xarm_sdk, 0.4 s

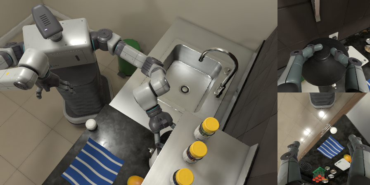R 490 1 372, 0 0 -100, 0 100 0, 126, tips 0 -75 146, 12 74 147, -12 74 147. L 828 448 385, 82 35 -46, 30 -94 -16, 31, tips 0 26 145, 12 -11 143, -12 -34 147. Camera 984 255 1192, -46 12 -88, 21 98 2
right.set_servo_cartesian([490.2, 1.3, 372.3, -179.9, -0.1, -180.0])
right.set_gripper_position(850)
right.move_thumb(0.0, -74.9, 145.6)
right.move_index(11.5, 73.6, 146.7)
right.move_middle(-11.5, 73.6, 146.7)
left.set_servo_cartesian([827.6, 447.8, 385.0, -160.4, -60.5, 0.8])
left.set_gripper_position(212)
left.move_thumb(0.0, 25.7, 145.2)
left.move_index(11.5, -11.3, 142.5)
left.move_middle(-11.5, -34.5, 147.1)

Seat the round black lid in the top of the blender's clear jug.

right.set_servo_cartesian([490.3, 1.5, 372.6, -179.9, -0.1, -180.0])
left.set_servo_cartesian([827.6, 448.3, 384.7, -161.2, -60.5, 1.5])
left.set_gripper_position(110)
left.move_thumb(0.0, 15.3, 142.7)
left.move_index(11.5, -11.1, 142.6)
left.move_middle(-11.5, -15.5, 142.6)
